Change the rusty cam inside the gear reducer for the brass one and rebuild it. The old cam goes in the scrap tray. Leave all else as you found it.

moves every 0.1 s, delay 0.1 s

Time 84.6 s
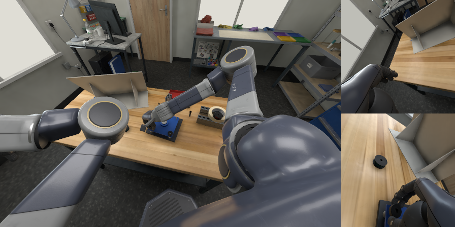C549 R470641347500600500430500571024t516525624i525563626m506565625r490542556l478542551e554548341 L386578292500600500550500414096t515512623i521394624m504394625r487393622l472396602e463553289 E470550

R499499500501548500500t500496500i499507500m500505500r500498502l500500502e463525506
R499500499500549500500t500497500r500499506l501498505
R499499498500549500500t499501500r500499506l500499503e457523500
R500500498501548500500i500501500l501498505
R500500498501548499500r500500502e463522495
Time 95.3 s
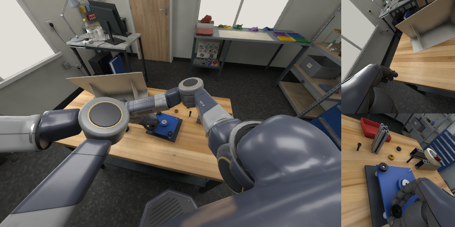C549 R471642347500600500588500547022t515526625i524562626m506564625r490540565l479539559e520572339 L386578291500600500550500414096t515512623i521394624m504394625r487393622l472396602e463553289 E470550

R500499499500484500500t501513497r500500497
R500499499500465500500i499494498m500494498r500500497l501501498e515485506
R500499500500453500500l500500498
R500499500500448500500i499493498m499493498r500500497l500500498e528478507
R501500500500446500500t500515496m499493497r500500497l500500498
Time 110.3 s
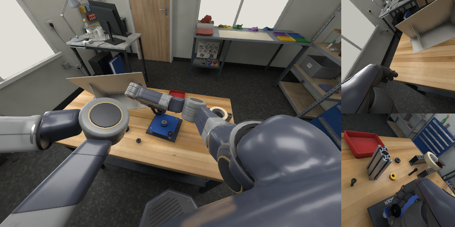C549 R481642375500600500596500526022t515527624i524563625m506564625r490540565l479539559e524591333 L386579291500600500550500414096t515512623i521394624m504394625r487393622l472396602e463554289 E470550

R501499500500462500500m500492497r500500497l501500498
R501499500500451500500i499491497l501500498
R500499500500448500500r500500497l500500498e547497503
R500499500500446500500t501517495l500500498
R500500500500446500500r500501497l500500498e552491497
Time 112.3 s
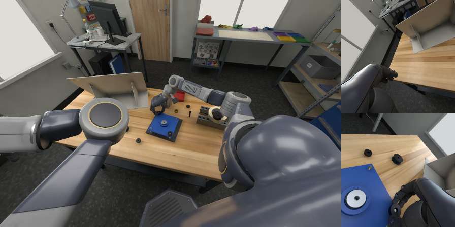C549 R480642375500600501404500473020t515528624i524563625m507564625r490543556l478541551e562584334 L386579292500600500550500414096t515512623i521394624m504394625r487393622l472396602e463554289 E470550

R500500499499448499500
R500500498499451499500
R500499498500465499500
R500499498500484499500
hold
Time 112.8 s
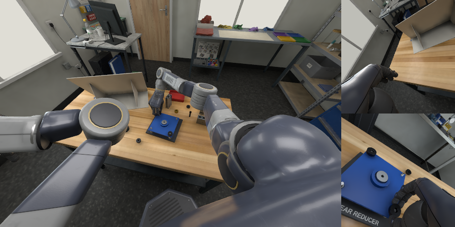C549 R481642375499600500460500408020t516528624i524563625m507564625r490543556l478541551e531578340 L386579291500600500550500414096t515512623i521394624m504394625r487393622l472396602e463554289 E470550

hold
hold
hold
hold
hold
R500499497
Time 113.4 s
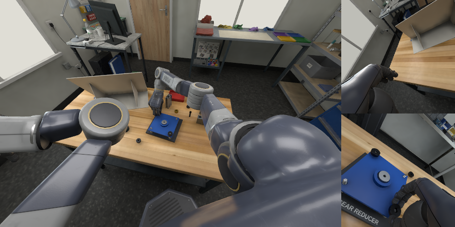C549 R481642375500600500463500407020t516528624i524563625m507564625r490543556l478541551e529577340 L386579291500600500550500414096t515512623i521394624m504394625r487393622l472396602e463554289 E470550

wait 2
Rt500516496i499492498
Rt500508498i499496499m500497499
R500500497500503500500t500500499i500501500m500501500
R500500498500513500500t500499500i500502500m500502500e518501501
R500500498500524500500t500498500i500503500m500503500
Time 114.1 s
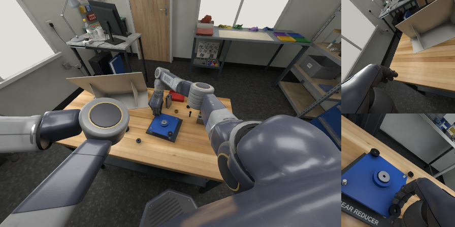C549 R481642374500600500461500408022t516526624i524563625m507564625r490543556l478541551e530577340 L386579291500600500550500414096t515512623i521394624m504394625r487393622l472396602e463554289 E470550

R501500498501538500500t500497500i500504500m500504500
R501499499501550501500i500504500m500504500
R501498499500554501500i500504500m500503500e561516483
R500498499500554501500m500502500r500499502l500499503
R499499499501549501500r500498506l501497504e540504484
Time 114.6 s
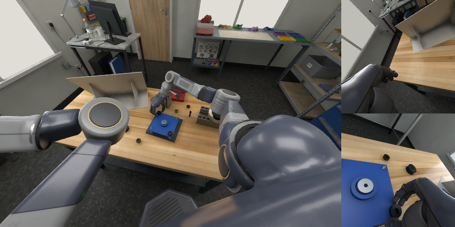C549 R481642374501600500409501459031t515523624i524569625m507569625r490543556l478541551e558584336 L386578291500600500550500414096t515512623i521394624m504394625r487393622l472396602e463553289 E470550

R499499499501543501500r500498504l501498506
R499499500500539501500r500498506l500499503
R499499499500538501500r500499505l500500502e512507491
R500499499500538500500l500500502e505514491
R500499499500538500500
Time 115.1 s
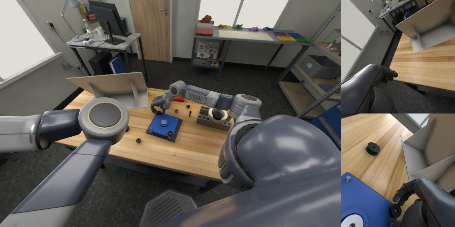C549 R480642375500600500408500538033t515523624i524570625m507570625r490540564l478539556e573585329 L386578292500600500550500414096t515512623i521394624m504394625r487393622l472396602e463554289 E470550

R500499499501540500500r500500501l501500502
R500499499501543500500r500500501
R500499500500547500500
R500500500500552500500e461516508
R500500500500556499500
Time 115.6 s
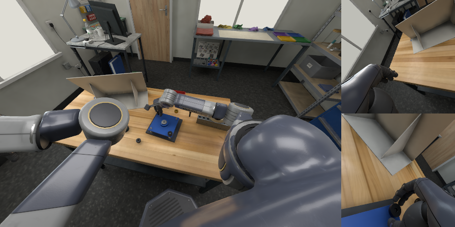C549 R480642375499600500462500592033t515523624i524570625m507570625r490540566l479539559e567594327 L386578292500600500550500414096t515512623i521394624m504394625r487393622l472396602e463554289 E470550

R501499499500557499500e445507511
R501500498500557499500
R501500498500557499500e441500505
R501500497499556499500
R501500497499553499500e450488502
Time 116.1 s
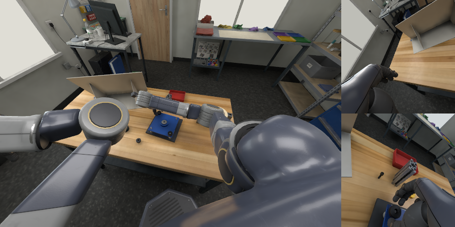C549 R481642375498600501562500579033t515523624i524570625m507570625r490540566l479539559e540598331 L386578292500600500550500414096t515512623i521394624m504394625r487393622l472396602e463554289 E470550

R500501496499545499500e462474509
R500498498500526499500e480476509
R501497499500509500500
hold
hold
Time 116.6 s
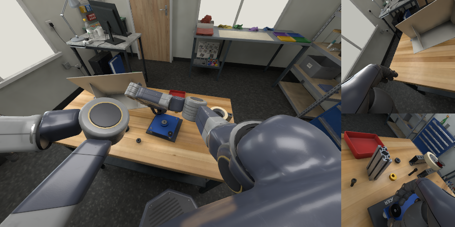C549 R481642375500600501597500526033t515523624i524570625m507570625r490540566l479539559e525590334 L386578291500600500550500414096t515512623i521394624m504394625r487393622l472396602e463554289 E470550

Rt500504500i500495500m500495500
R500500499
Rt500504500i500495500
Rt500503500i500495500m500495500
Rt500498500i500495500
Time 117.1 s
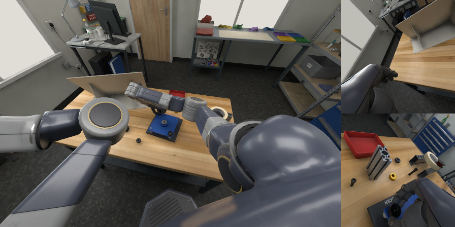C549 R481642375500600501596500526025t515526624i524565625m507566625r490540566l479539559e525590334 L386578291500600500550500414096t515512623i521394624m504394625r487393622l472396602e463554289 E470550

Rt500501500i500499500m499500500
Rt500508499i499497499m499498499r500500499l500501500
Rt501516497i499495498m499496498r500500497l500501498
R500499499500496500500t501518495i498492497m500493497l501500497
R501499499500479500500t501516495m500493497r500500497l501500497
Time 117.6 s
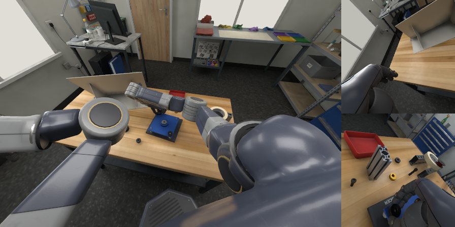C549 R481642375500600501596500526022t515527624i524564626m506564625r490540565l479539558e525590334 L386578291500600500550500414096t515512623i521394624m504394625r487393622l472396602e463554289 E470550

R501499499500461500500t501517495i498490497m500491497r500500497l501500498e532502504
R501499500500451500500r500500497l500500498
R501499500500447499500r500500497l500500498e548496502
R500500499500446499500r500500497l500500498
R500500499500446500500e552491497
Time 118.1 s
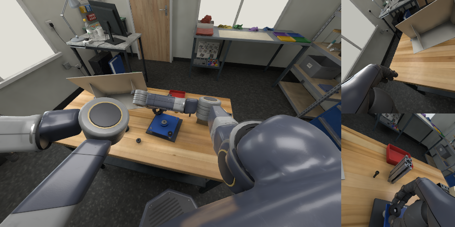C549 R481642375500600500556500583020t516528624i523563625m506563625r490540560l479539554e542591335 L386578291500600500550500414096t515512623i521394624m504394625r487393622l472396602e463554289 E470550

R500500499500446501500r500501498l500501498
R500500499500446500500e548486491
R499500498500448500500
R499500498499452500500t500517495r499501499l500501499e529473497
R499500498499458500500
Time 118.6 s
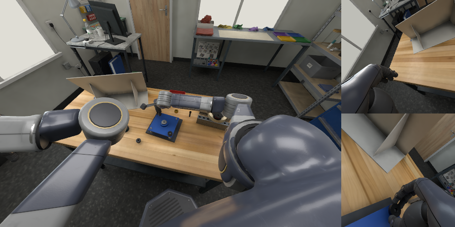C549 R480642375501600501459500591020t516528624i523564625m506563625r491541558l479540552e568584332 L386578292500600500550500414096t515512623i521394624m504394625r487393622l472396602e463554289 E470550

R500500498499464501500e510480501
R500500498499468501500i499490497r500501499l500501500
R500500498500469500500
R500500498500468500500
R499500498499467500500
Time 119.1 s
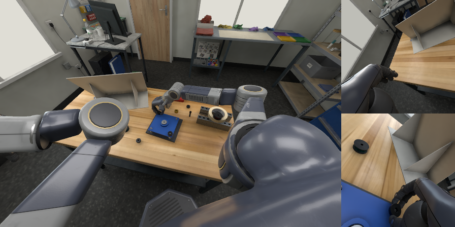C549 R481642375501600501410500544020t515528624i524563625m506563625r490542556l478542551e574575332 L386579291500600500550500414096t515512623i521394624m504394625r487393622l472396602e463554289 E470550

R499500499499465500500
R499500499499458500500e469523506
R500500498499451500500
R500500497499447500500
R500500498500446499500
